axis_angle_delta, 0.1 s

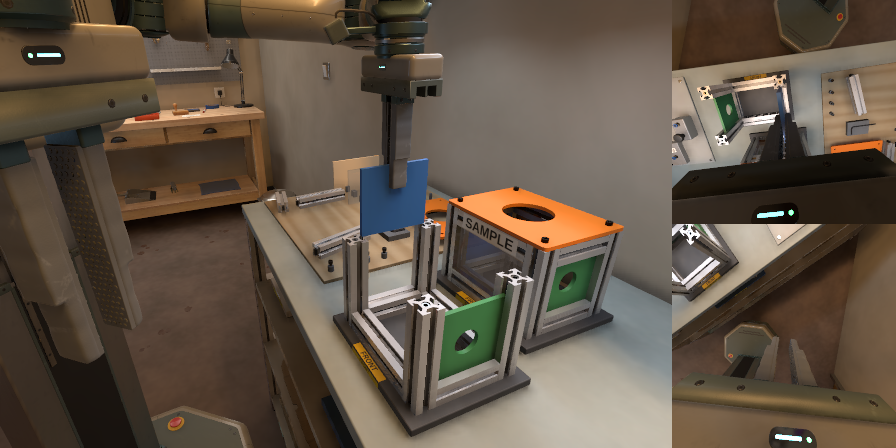R 466 -280 273, 0 0 -100, 0 -100 0, 20. L 576 124 251, 0 0 -100, -67 75 0, 5. Base. Camera 671 -416 422, -30 86 -41, 95 32 -3

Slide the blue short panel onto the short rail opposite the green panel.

right position: 0.0 0.0 0.0
left position: 0.0 -0.1 -0.6; rotation: -0.99 -0.13 -0.06 0.1; gripper: 0.0
base: 0.0 0.0 0.0
